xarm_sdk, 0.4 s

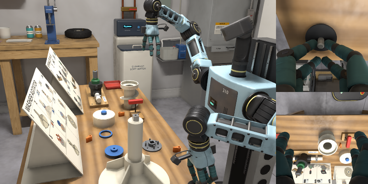R 326 -354 295, 0 0 -100, 0 100 0, 112, tips 19 -66 131, 19 66 131, -19 66 131, -19 -66 131. L 371 318 30, -21 0 -98, 0 -100 0, 11, tips 19 11 131, 19 -16 131, -19 -9 131, -19 7 131. Base. Camera 749 860 568, -26 -89 -37, -96 28 2
right.set_servo_cartesian([326.5, -353.6, 294.7, 179.9, -0.1, -179.9])
right.set_gripper_position(850)
right.move_thumb(18.6, -65.8, 131.2)
right.move_index(18.6, 65.7, 131.2)
right.move_middle(-18.6, 65.7, 131.2)
right.move_ring(-18.6, -65.7, 131.2)
left.set_servo_cartesian([371.4, 317.6, 29.6, -179.9, 11.9, 0.1])
left.set_gripper_position(81)
left.move_thumb(18.6, 11.1, 131.0)
left.move_index(18.6, -15.8, 131.3)
left.move_middle(-18.6, -9.2, 130.9)
left.move_ring(-18.6, 6.7, 131.2)
base.move(0.0, 0.0, 0.0)

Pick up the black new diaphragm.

right.set_servo_cartesian([326.4, -353.6, 294.8, 179.9, -0.1, -179.9])
left.set_servo_cartesian([371.6, 317.8, 41.1, -179.9, 11.9, 0.1])
left.set_gripper_position(0)
left.move_thumb(18.6, 0.1, 125.9)
left.move_index(18.6, 1.4, 124.1)
left.move_middle(-18.6, 7.4, 123.4)
left.move_ring(-18.6, -10.0, 122.6)
